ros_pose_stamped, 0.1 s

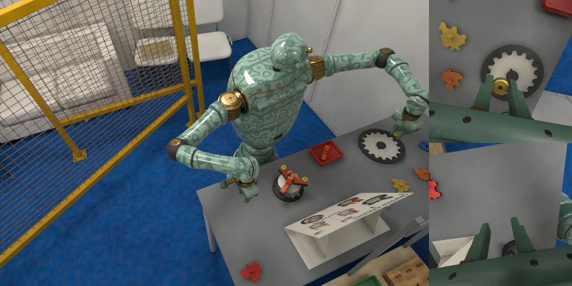R 397 -380 1054, 0 2 -100, -100 5 0, 35. L 500 393 1054, 0 0 -100, -99 13 0, 25. Base. Camera 827 -711 2093, -55 28 -79, 50 86 -5
right_pose: {position: {x: 0.3966, y: -0.3796, z: 1.0542}, orientation: {x: -0.689, y: 0.724, z: 0.006, w: 0.005}}
right_gripper: {position: 0.0347}
left_pose: {position: {x: 0.5001, y: 0.3930, z: 1.0540}, orientation: {x: -0.660, y: 0.751, z: 0.003, w: 0.000}}
left_gripper: {position: 0.0245}
base: {forward: 0.0000, left: 0.0000, turn_left: 0.000}

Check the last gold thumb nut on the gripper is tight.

right_pose: {position: {x: 0.4029, y: -0.4061, z: 1.0538}, orientation: {x: -0.689, y: 0.725, z: 0.002, w: 0.003}}
left_pose: {position: {x: 0.4998, y: 0.3909, z: 1.0535}, orientation: {x: -0.667, y: 0.745, z: 0.003, w: 0.000}}
left_gripper: {position: 0.0134}
base: {forward: 0.0001, left: 0.0001, turn_left: 0.000}
